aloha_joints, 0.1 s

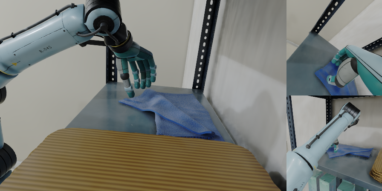R joints 4 -2 -5 70 41 93 -71, 691 116 1349, 22 8 -97, 25 96 13, 48, tips 18 22 148, 25 88 149, 5 89 149, -15 89 145, -33 92 130. Camera 754 -474 1542, -6 94 -34, 99 8 7
[0.063, -0.029, -0.085, 1.230, 0.719, 1.621, -1.243, 0.42, 0.018, 0.022, 0.148, 0.025, 0.088, 0.149, 0.005, 0.089, 0.149, -0.015, 0.089, 0.145, -0.033, 0.092, 0.130]

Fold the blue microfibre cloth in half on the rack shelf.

[0.083, -0.008, -0.088, 1.206, 0.732, 1.701, -1.293, 0.42, 0.018, 0.022, 0.148, 0.025, 0.089, 0.149, 0.005, 0.089, 0.149, -0.015, 0.089, 0.145, -0.033, 0.092, 0.130]
